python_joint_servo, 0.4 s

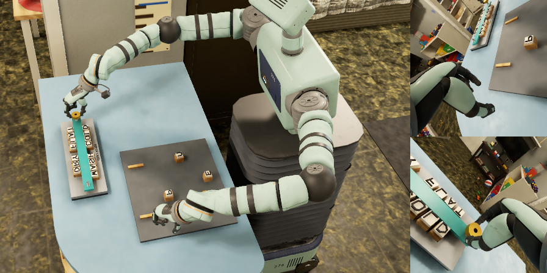R joints 88 36 -68 52 79 -65 56, 743 -151 68, 1 0 -100, 100 5 1, 14, tips 12 21 104, 12 57 105, 5 38 53. L joints 89 92 -90 92 138 -47 -26, 556 379 105, 0 0 -100, -74 67 0, 27, tips 12 -12 104, 13 -67 105, 5 -36 62. Torso joints 180. Base. Camera 764 1157 1308, -25 -65 -72, -96 28 8
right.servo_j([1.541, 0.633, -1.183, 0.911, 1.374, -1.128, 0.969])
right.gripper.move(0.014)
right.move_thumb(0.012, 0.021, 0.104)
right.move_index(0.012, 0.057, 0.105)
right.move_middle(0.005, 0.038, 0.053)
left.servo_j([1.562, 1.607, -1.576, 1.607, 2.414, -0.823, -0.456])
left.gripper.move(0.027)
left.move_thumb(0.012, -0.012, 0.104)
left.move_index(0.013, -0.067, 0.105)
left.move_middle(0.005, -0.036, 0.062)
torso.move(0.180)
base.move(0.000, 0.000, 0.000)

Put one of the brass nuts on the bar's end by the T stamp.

right.servo_j([1.539, 0.632, -1.183, 0.911, 1.371, -1.125, 0.970])
right.gripper.move(0.000)
right.move_thumb(0.014, 0.036, 0.100)
right.move_index(0.015, 0.042, 0.101)
right.move_middle(0.005, 0.037, 0.053)
left.move_index(0.013, -0.068, 0.105)
left.move_middle(0.005, -0.037, 0.062)
